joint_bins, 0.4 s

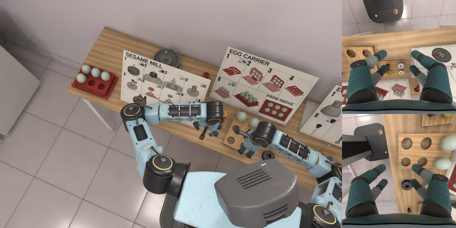R joints 49 34 -71 124 59 -102 90, 335 -76 142, 0 1 -100, 99 -16 0, 52, tips 19 -35 131, 19 34 131, -19 34 131, -19 -35 131. L joints 52 43 -70 124 63 -99 -25, 357 119 146, 0 1 -100, 17 99 1, 49, tips 19 32 131, 19 -33 131, -19 -33 131, -19 33 131. Torso joints 824. Base. Camera 13 179 1235, 31 10 -95, 31 -95 0

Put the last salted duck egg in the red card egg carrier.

128 128 128 128 128 128 128 119 128 128 128 128 128 128 128 128 128 128 128 128 128 127 128 128 128 128 128 112 128 128 128 128 128 128 128 128 128 128 128 128 128 126 118 128
